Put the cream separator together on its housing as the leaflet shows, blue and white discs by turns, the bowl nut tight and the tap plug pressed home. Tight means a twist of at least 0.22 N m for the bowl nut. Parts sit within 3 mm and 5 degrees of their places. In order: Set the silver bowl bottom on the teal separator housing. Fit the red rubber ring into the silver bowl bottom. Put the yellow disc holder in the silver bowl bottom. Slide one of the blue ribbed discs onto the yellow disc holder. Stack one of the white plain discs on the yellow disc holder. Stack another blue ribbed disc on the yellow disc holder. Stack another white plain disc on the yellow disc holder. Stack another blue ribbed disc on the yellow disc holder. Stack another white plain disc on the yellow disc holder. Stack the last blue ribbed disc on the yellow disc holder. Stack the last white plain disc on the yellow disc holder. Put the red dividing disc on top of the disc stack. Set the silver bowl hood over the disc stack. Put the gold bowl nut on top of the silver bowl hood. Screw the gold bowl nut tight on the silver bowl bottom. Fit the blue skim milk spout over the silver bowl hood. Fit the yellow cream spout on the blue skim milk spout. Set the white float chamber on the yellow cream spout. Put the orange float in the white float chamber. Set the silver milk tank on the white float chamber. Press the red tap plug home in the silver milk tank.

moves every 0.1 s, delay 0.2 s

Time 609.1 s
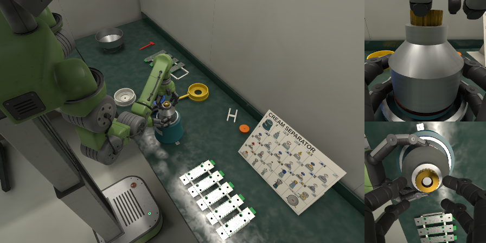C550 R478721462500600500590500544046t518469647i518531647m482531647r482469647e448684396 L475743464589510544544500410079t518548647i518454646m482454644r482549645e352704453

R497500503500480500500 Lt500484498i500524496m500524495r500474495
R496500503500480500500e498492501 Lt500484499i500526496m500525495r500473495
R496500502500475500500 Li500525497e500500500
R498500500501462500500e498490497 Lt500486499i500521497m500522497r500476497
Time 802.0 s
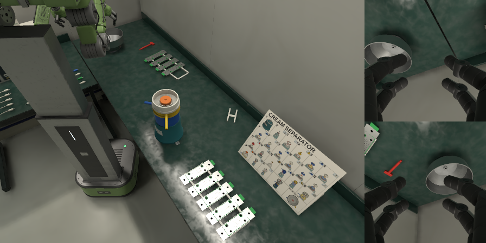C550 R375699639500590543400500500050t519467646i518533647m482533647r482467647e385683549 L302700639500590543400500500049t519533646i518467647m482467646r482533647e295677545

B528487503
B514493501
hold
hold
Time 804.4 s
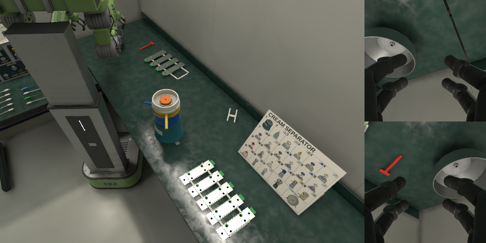C550 R382718656499591542400499499050t519467646i518533647m482533647r482467647e392700564 L309719656500591542400500499049t519533646i518467647m482467646r482533647e302694560

R500520498e500522501 L500520498e500522501
R500521499e500522501 L500521499e500522501
R500522499e500522501 L500522499e500522501
R500521499e500521501 L500521499e500521501
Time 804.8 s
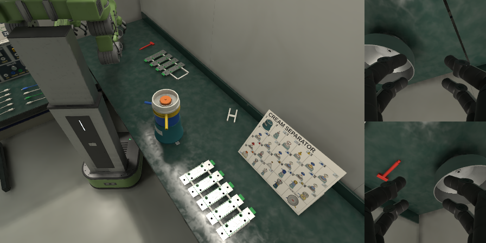C550 R382727657499591542400499499050t519467646i518533647m482533647r482467647e392709564 L309728656500591542400500499049t519533646i518467647m482467646r482533647e302703559

R500519499e500521501 L500520499e500520501
R500519499e500520501 L500519499e500520501
R500517499e500519502 L500517499e500519502
R500512499e500516503 L500511499e500516503
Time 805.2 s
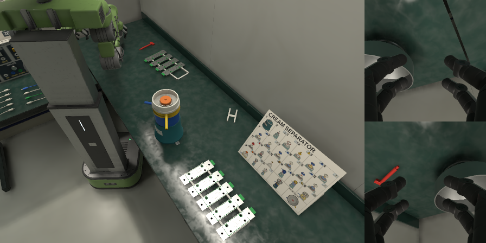C550 R382736657499591542400499499050t519467646i518533647m482533647r482467647e392718564 L309737656500591542400500499049t519533646i518467647m482467646r482533647e302712560

R500505499 L500505499
hold
hold
hold
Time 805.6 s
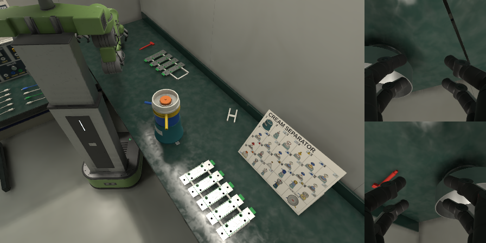C550 R382742657499591542400500499050t519467646i518533647m482533647r482467647e392725565 L309742656500591542400500499049t519533646i518467647m482467646r482533647e302719560

hold
R498501507t500502500i500497500m500498500r500502500 L502501507t500498500i500503500m500502500r500498500
R497502515t500505500i500495500m500495500r500505500 L504502515t500495500i500505500m500505500r500495500
R495502522t500502500i500499500m500499500r500501500 L507502523t500499500i500501500m500501500r500499500
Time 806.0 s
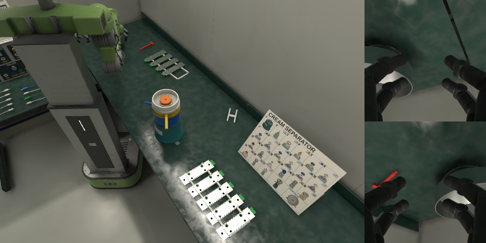C550 R382742657499591542400500499050t519467646i518533647m482533647r482467647e392724565 L309742656500591542400500499049t519533646i518467647m482467646r482533647e302719560

R495502526t500506499i500490498m500490498r500510498 L508502527t500494499i500510498m500510498r500490498
R494502527t500502500i500498500m500498500r500502500 L509502528t500498500i500501500m500502500r500498500
R494503527t500505499i500492498m500493498r500507498 L509502528t500495499i500508498m500507499r500493499
R494503527t500499501i500503501m500502501r500498501 L508502527t500501501i500497501m500498501r500502501
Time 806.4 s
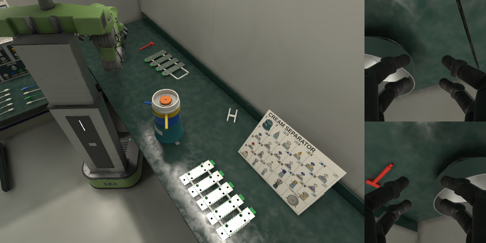C550 R380743667499591542400500499038t519472646i518526646m482527646r482474646e391722572 L312743666499591541400500499038t519528646i518474646m482473646r482527646e303717568

R494504527 L508502526
R493504527i500504501 L507503526i500496501
R493503527 L507503527
R493504527r500499500 L507503527
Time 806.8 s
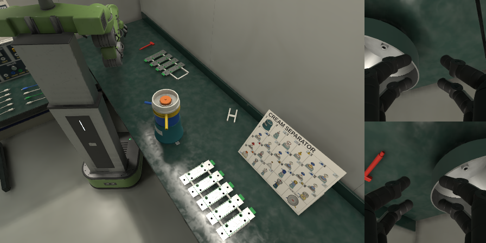C550 R377745678499591541400500499039t519472647i518527647m482527647r482473647e389719581 L316745678499591541400500499039t519528647i518473647m482473646r482527647e305713578

R494506526 L508503526
R495508521 L507506521
R497509516 L506509516
R498510510 L503511510
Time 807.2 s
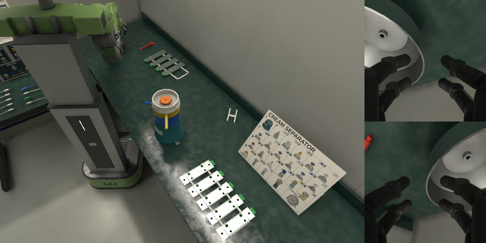C550 R374747690499591541400500499040t519472647i518528647m482527647r482472647e387714590 L318747689499591541400500499040t519528647i518472647m482472647r482527647e307709588

R498509507 L501511506
R498511504 L500511504
R499512502 L500511503
R499513502 L500512502
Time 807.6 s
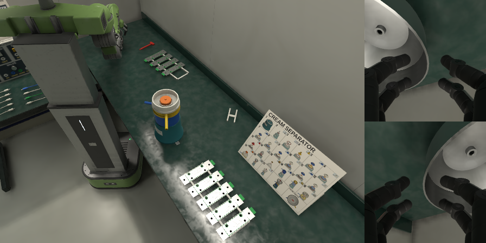C550 R373752695499591542400500499040t519472647i518528647m482527647r482472647e386712594 L320752694499591542400500499040t519528647i518472647m482472647r482527647e308707592

R500512503 L499513501
R500513502 L499513501
R500513501 L499513501
R500512500 L500513502
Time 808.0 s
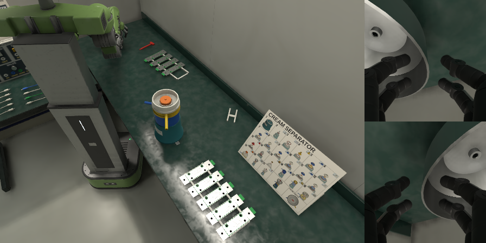C550 R373757696499591542400500499040t519472647i518528647m482527647r482472647e386713594 L319757695500591542400500499040t519528647i518472647m482472647r482527647e308709593

R500510501 L500511502
R500506500 L500506500
L500502499
hold
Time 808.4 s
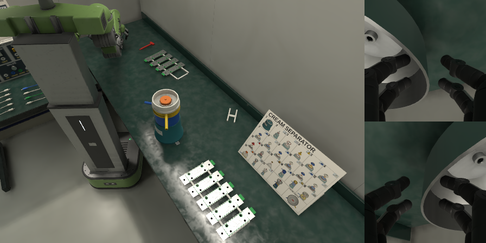C550 R373762697499591542400500499040t519472647i518528647m482527647r482472647e386714594 L319762697500591542400500499040t519528647i518472647m482472647r482527647e308710594

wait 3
R501498500 L500498499
R501497500 L500496499
hold
hold
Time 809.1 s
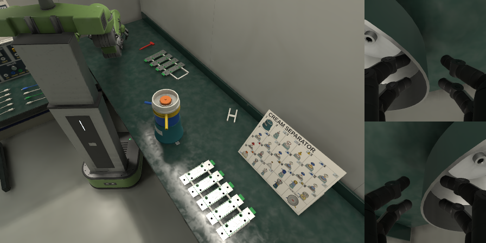C550 R373762697499591542400500499040t519472647i518528647m482527647r482472647e386714595 L319763697500591542400500499040t519528647i518472647m482472647r482527647e308710593

hold
R500499497t500506500i500495500m500495500r500505500 L500500498t500494500i500506500m500505500r500495500
R500500496 L499501498
R500500496t500506500i500495500m500495500r500505500 L499501498t500494500m500505500r500495500
Rt500506500i500495500m500495500r500505500 Lt500494500i500506500m500505500r500495500
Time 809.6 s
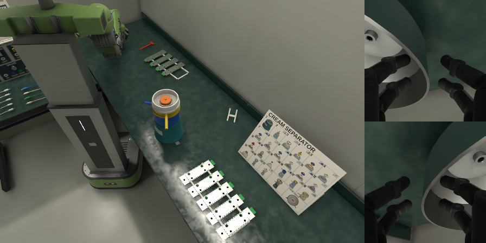C550 R373762697499591542400500499038t519474647i518527647m482527647r482473647e386714595 L319762697500591542400500499037t519526647i518473647m482473647r482527647e308710593

Rt500506500i500495500m500495500r500505500 Lt500494500i500506500m500505500r500495500
Rt500506500i500495500m500495500r500505500 Lt500494500i500506500m500505500r500495500
Rt500506500i500495500m500495500r500505500 Lt500494500i500506500m500505500r500495500
Rt500506500i500495500m500495500r500505500 Lt500494500i500506500m500505500r500495500
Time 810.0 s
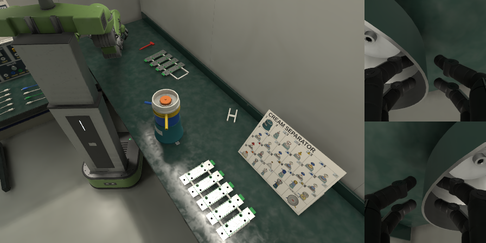C550 R373762697499591542400500499023t519482647i518521647m482520647r482479647e386714594 L319762696500591542400500499021t519518647i518481647m482480647r482520647e308710593

Rt500506500i500495500m500495500r500505500 Lt500494500i500506500m500505500r500495500
Rt500506500i500495500m500495500r500505500 Lt500494500i500506500m500505500r500495500
Rt500506500i500495500m500495500r500505500 Lt500494500i500506500m500505500r500494500
Ri500494500m500494500r500506500 Li500506500m500505500r500494500
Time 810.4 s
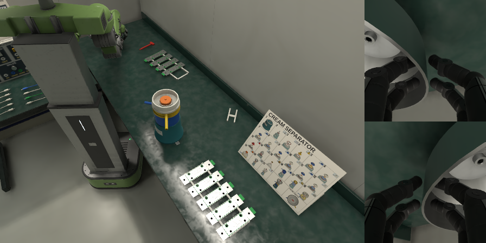C550 R373762697499591542400500499009t519490647i518515647m482514647r482485647e386714594 L319763697500591542400500499007t519510647i518488647m482486647r482514647e308710593

Rt500501500i500494500m500494500r500506500 Lt500499499i500501499m500505500r500494500
R500499499t500500499i500499500m500494500r500506500 Lm500505500r500495500
Rt500508496i500491496m500492496r500508496 Lt500494497i500509496m500506497r500494497
R500496499t500518491i500478488m500480488r500520488 L500496499t500484493i500523489m500518490r500481490e500494501
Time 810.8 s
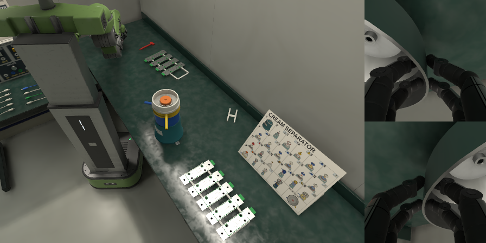C550 R373762696499591542400500499000t519494648i518510647m482509647r482491647e386714594 L319762696500591542400500499000t519507647i518491648m482491647r482508647e308710593

R500490499t500525485i500468479m500469479r500531479 L500490499t500477487i500534480m500530481r500470480e500488501
R500481499t500525485i500466478m500467478r500532479e499483502 L500482499t500475485i500537476m500533478r500467477e501482502
R500474498m500468479r500531480e500477502 L500475497i500536477m500532479r500468478e500476502
R500468497e500472502 L500468496e500472502
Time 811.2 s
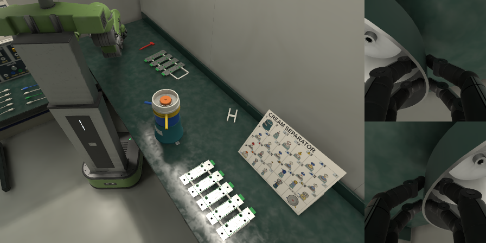C550 R373761697499591542400500499000t519495646i518508646m482507646r482494646e386713594 L319762697500591542400500499000t519505647i518492647m482493646r482506646e308708593

R500465497500501500500e500470503 L500465497e500471502
R500468498e500472503 L500467498e501472503
R500473499e500474503 L500473499e501474503
R500476499e500475502 L500476499e501475503
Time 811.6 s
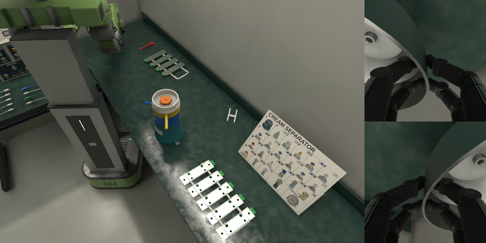C550 R373750696499591542400499499000t519496646i518508646m482507646r482494646e386703594 L319750696500591542400500499000t519505646i518493647m482493646r482506646e308698593

R500476499e500475502 L500477499e500476502
R500474498e500475502 L500474498e500476502
R500474497e500475502 L500474497e500476502
R500475497e500475502 L500474497e500475502
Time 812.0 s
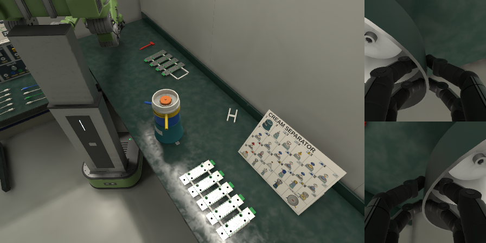C550 R373740697499591542400500499000t519496646i518508646m482507646r482494646e386693594 L319740697500591542400500499000t519505646i518493647m482493646r482506646e308688593

R500475498e500475502 L500475497e500475502
R500475498e500475503 L500476498e500476503
R500476498e500475502 L500477498e501476503
R500479498e500476502 L500479498e500476502
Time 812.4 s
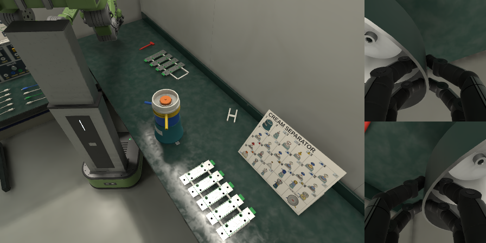C550 R373730697499591542400500499000t519496646i518508646m482507646r482494646e386684594 L319731696500591542400500499000t519505646i518493647m482493646r482506646e308679593

R500484498e500480502 L500484498e500480502
L500491498
hold
hold
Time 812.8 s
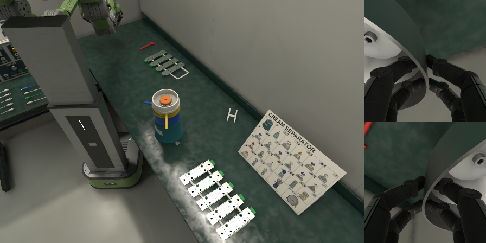C550 R373723697499591542400500499000t519496646i518508646m482507646r482494646e386675594 L319723697500591542400500499000t519505646i518492647m482494646r482506646e308670593

hold
hold
R500490495 L501490495
R500483493 L501484492
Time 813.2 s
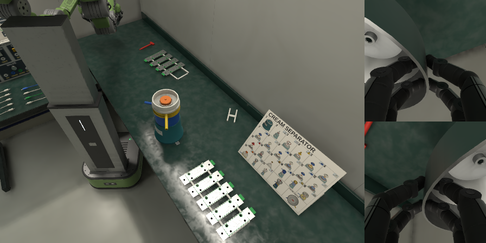C550 R373723697499591542400500499000t519496646i518508646m482507646r482494646e386675594 L319723697500591542400500499000t519505646i518493647m482493646r482506646e308670593

R500479492 L501479491
R499479491 L501480489
R499478491 L501479490
R500477491 L501479491
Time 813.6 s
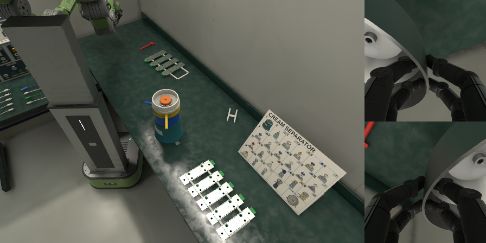C550 R373718695499591542400500499000t519495646i518508646m482507646r482494646e386675593 L319718695500591542400500499000t519505646i518493647m482494646r482506646e308670592

R500479491 L501479491
R501480491 L500479491
R500479491 L499479491
R501478491 L499480490
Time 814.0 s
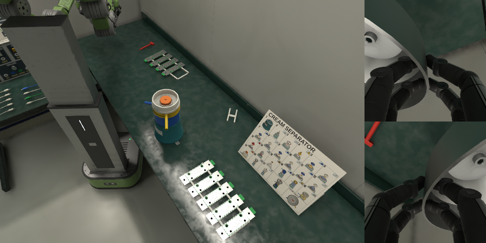C550 R373710692499591542400500499000t519495646i518508646m482507646r482494646e387674592 L320711692500591542400500499000t519505646i518493647m482494646r482506646e308669590

R500478491 L499479490i500535478r500467478
R500478491 L499478491
R500479491 L499479491
R500479491 L500479491
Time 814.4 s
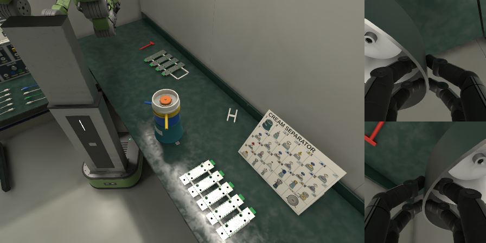C550 R373702689499591542400499499000t519496646i518508646m482507646r482494646e386672591 L319703689500591542400500499000t519505646i518492647m482494646r482506646e308667588

R500479491 L500478491
R500478491 L499478490
R500478491 L499479490
R501479490 L500479491
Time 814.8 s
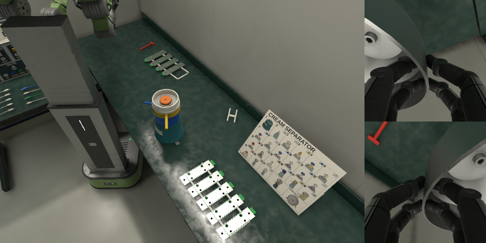C550 R373695686499591542400500499000t519496646i518508646m482507646r482494646e386670590 L319695686500591542400500499000t519505646i518492647m482494646r482506646e308665587

R501480490 L500478491
R501480491 L500479491
R501481491 L500481492
R500483492 L499484493
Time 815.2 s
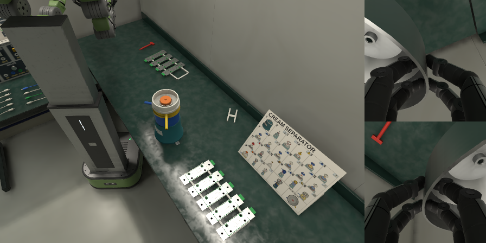C550 R373687683499591542400499499000t519496646i518508646m482507646r482494646e386668590 L319687683500591542400500499000t519505646i518492647m482493646r482506646e308662586

R500489494 L499489495
R500494497
L500498498
hold
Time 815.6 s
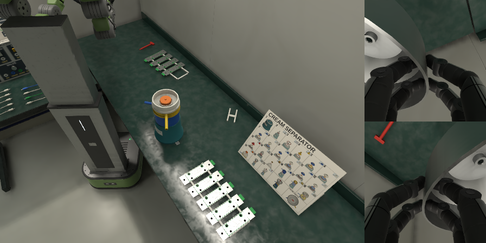C550 R373681681499591542400499499000t519496646i518508646m482507646r482494646e386665589 L319681681500591542400500499000t519505646i518492647m482493646r482506646e308660586

hold
B499500496
B497499490
B494499483
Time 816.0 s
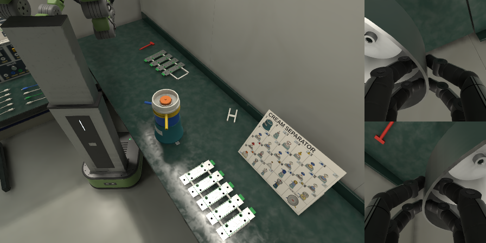C550 R373681681499591542400499499000t519496646i518508646m482507646r482494646e386665590 L319681681500591542400500499000t519505646i518492647m482493646r482506646e308660586

Rt499524485m500467478r500530481 B491499476
B488499468
B486499461
B484499455
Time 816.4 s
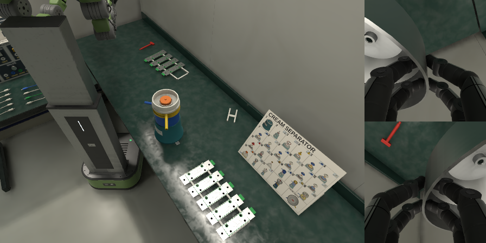C550 R381681678501591542400500504000t519496646i518508646m482507646r482494646e390665585 L327682680502591542400500504000t519505646i518492647m482493646r482506646e311660585

B482498449
B479498443
B477498437
B475498432
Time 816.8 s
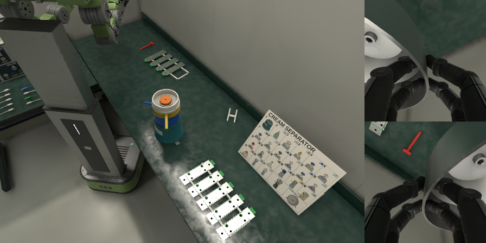C550 R402681665506591541401500516000t518496646i518508646m482507646r482494646e399665573 L349681675507591541401500516000t519505646i518492647m482493646r482506646e322660583

L499497496501500500500 B474498428
B472499423
L498497497 B471499419
B470498417
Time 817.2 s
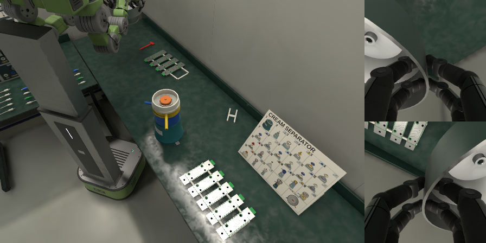C550 R431681642514591539406499535000t518496646i518508646m482507646r482494646e411665552 L381681661515591539406500535000t519505646i518492647m482493646r482506646e336660577

B469498415
B468498413
B468499412
B468499411
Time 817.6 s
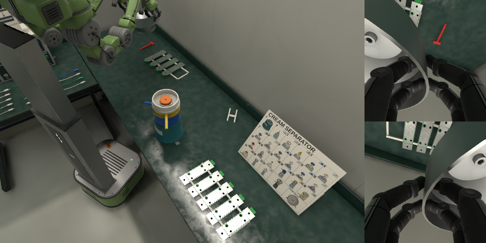C550 R460681606523591535417499556000t518496646i518508646m482507646r482494646e419665524 L415681637523591535417500556000t519505646i518492647m482493646r482506646e352660565

B468499411
B468498412
B469498414
B470498415
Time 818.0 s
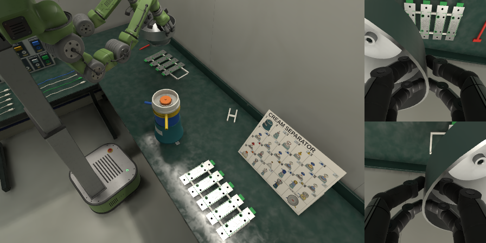C550 R481681561531591528434499575000t518496646i518508646m482507646r482494646e420665492 L445681602531591528434500575000t519505646i518492647m482493646r482506646e366660549

B471498418
B471498421
B472499425
B474499429
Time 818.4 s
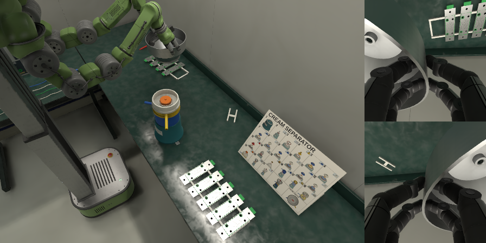C550 R489681515537591520455499589000t518496646i518508646m482507646r482494646e413665463 L465681563537591519454500589000t519505646i518492647m482493646r482506646e375660531

B476499434
B478498439
B480498445
B483498451
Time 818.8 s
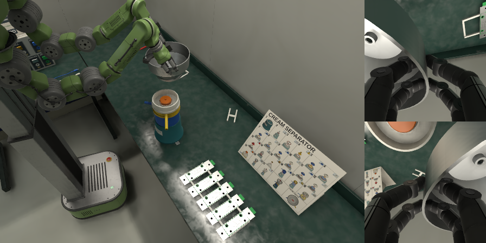C550 R487681475540591512474499597000t518496646i518508646m482507646r482494646e402665439 L473681527541591511474500596000t519505646i518492647m482493646r482506646e379660514

B485499457
B487499463
B489499471
B492499478
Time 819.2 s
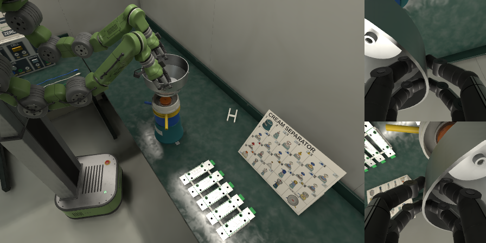C550 R481681447542591506488499599000t518496646i518508646m482507646r482494646e392665425 L475681501542591505488500599000t519505646i518492647m482493646r482506646e379660502

B495499486
B497500493
hold
hold
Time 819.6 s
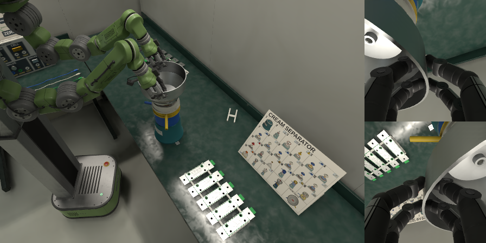C550 R476681435542591503495499600000t518496646i518508646m482507646r482494646e386665418 L474681489542591502495500600000t519505646i518492647m482493646r482506646e379660496

hold
Lr500467476
hold
hold
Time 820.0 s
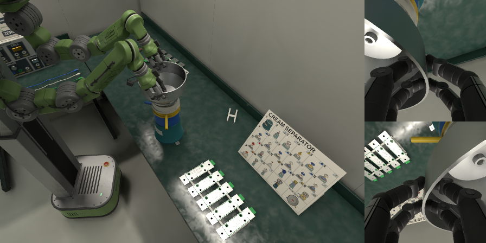C550 R476681435542591502495499600000t518496646i518508646m482507646r482494646e386665418 L474681489542591502495500600000t519505646i518492647m482493646r482506646e379660496

hold
hold
hold
R498499501 L498499501500500500500
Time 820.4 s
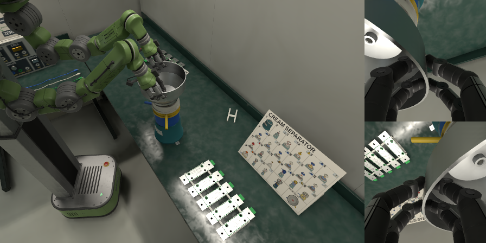C550 R476681434542591502495499600000t518496646i518508646m482507646r482494646e385665418 L474681488542591502495500600000t519505646i518492647m482493646r482506646e379660496

R498500501 L498500501
R498503502 L498503502
R498504503 L499505503500500500500
R499506504500500501500 L499507504500500501500
